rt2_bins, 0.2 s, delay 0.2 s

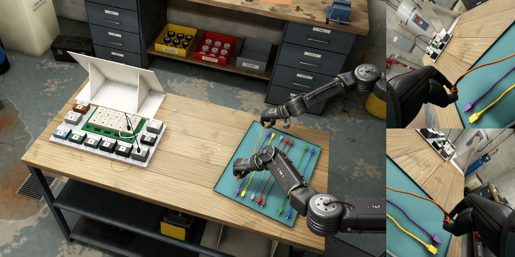R 654 -137 92, 0 -11 -99, 100 0 0, 1, tips 13 30 104, 13 49 105, 6 37 53, -8 36 47, -18 35 43. L 649 170 89, 1 14 -99, -100 -1 -1, 1, tips 13 -31 104, 13 -50 105, 6 -38 52, -9 -36 47, -19 -35 43. Base. Camera 476 960 1214, 30 -60 -74, -87 -49 5

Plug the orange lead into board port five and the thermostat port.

0 124 136 138 155 127 128 255 128 128 128 128 128 128 128 128 128 128 128 128 128 128 128 122 127 138 103 128 128 255 128 128 128 128 128 128 128 128 128 128 128 128 128 128 128 128 128 128
